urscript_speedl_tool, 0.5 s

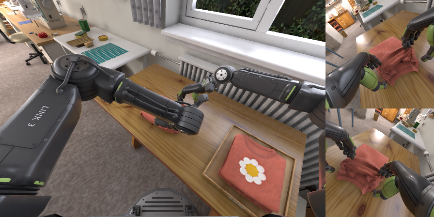R 114 458 418, -13 97 -18, -82 0 57, 54, tips 15 12 124, 21 81 125, 4 81 125, -13 82 122, -28 84 109. L 33 457 310, 15 97 17, 72 1 -69, 55, tips 15 -12 124, 21 -82 125, 4 -82 125, -12 -82 122, -27 -84 110. Base. Head 0 49. Camera 513, 0 75 66, 100 0 0

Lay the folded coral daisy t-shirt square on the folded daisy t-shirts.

speedl(in_tool([0.005, -0.035, -0.007, -0.01, 0.00, 0.02]), a=5) # right
rq_move(112) # right
set_thumb([0.000, 0.000, 0.000]) # right
set_index([0.000, 0.000, 0.000]) # right
set_middle([0.000, 0.000, 0.000]) # right
set_ring([0.000, 0.000, 0.000]) # right
set_little([0.000, 0.000, 0.000]) # right
speedl(in_tool([0.004, 0.032, -0.006, 0.00, 0.00, 0.01]), a=5) # left
rq_move(110) # left
set_thumb([0.000, 0.000, 0.000]) # left
set_index([0.000, 0.000, 0.000]) # left
set_middle([0.000, 0.000, 0.000]) # left
set_ring([0.000, 0.000, 0.000]) # left
set_little([0.000, 0.000, 0.000]) # left
set_base([0.000, 0.000, 0.000])
set_head([0.00, 0.00])
